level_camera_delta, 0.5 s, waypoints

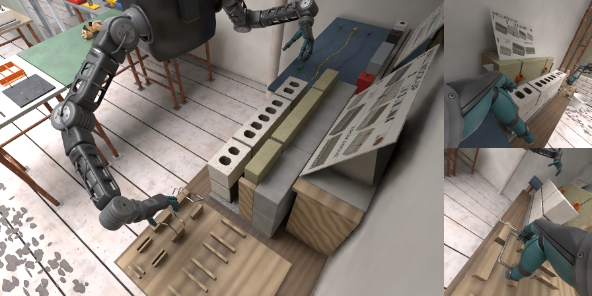R -261 840 384, 9 99 -5, 64 -2 77, 72, tips 15 5 125, 21 94 126, 4 91 126, -12 88 122. L 280 632 1045, -61 70 -37, -44 9 89, 96, tips 15 12 123, 21 -106 124, 4 -106 125, -13 -107 122. Base. Camera 1672, -5 78 63, 100 6 0

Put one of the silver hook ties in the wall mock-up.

R588332578491500491485t501514500i499487501m500496500r500500500 L500500500t500500500i500500500m500500500 B500500500
